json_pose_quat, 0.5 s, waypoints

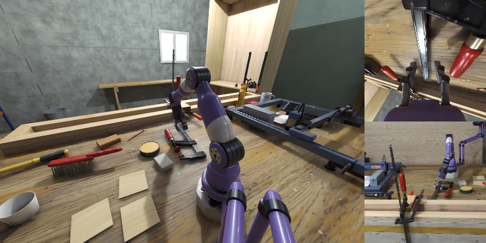R 242 -350 62, -2 -45 -89, 75 59 -31, 39. Camera 28 312 438, 27 -86 -43, -95 -30 0
{"arm": {"position": [0.242, -0.350, 0.062], "rotation": [0.088, 0.400, 0.887, -0.215], "gripper": 0.039}}

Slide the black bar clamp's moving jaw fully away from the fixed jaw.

{"arm": {"position": [0.243, -0.353, 0.058], "rotation": [0.088, 0.401, 0.886, -0.215], "gripper": 0.018}}
